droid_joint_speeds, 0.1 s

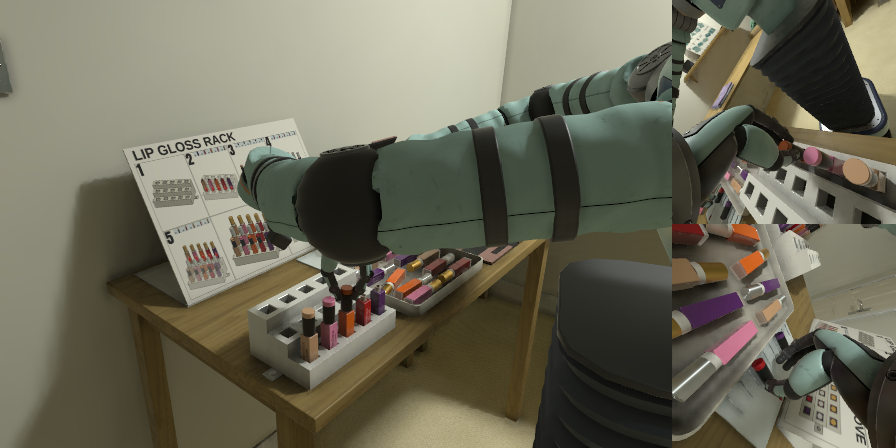R joints 51 66 -61 85 109 -38 -56, 565 -293 41, 35 -11 -93, 30 95 0, 25, tips 13 21 105, 18 59 105, 3 59 105. L joints 80 35 -76 70 152 -101 -69, 467 61 104, -1 -1 -100, 82 57 -1, 10, tips 14 -29 104, 18 -51 105, 3 -52 105. Torso joints 247. Base. Camera 224 652 466, 37 -85 -37, -92 -40 0

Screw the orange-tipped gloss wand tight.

[0.01, 0.01, -0.01, 0.02, -0.02, 0.01, 0.03, 0.68, 0.000, 0.000, 0.000, 0.000, 0.000, 0.000, 0.000, 0.000, 0.000, 0.01, -0.04, 0.02, 0.00, 0.00, -0.16, -0.12, 1.00, 0.010, 0.049, 0.021, 0.000, -0.040, 0.010, 0.000, -0.021, 0.011, 0.000, 0.000, 0.000, 0.00]
